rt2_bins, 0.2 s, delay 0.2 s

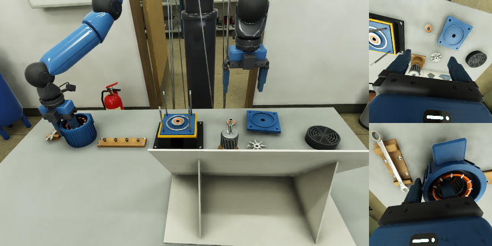R 472 -478 34, 0 0 -100, 2 100 0, 45. L 450 126 183, 0 0 -100, 0 100 0, 94. Camera 1042 -4 525, -78 -7 -63, -5 100 -6

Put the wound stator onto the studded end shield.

0 128 128 128 128 128 128 255 128 128 128 128 128 128 0
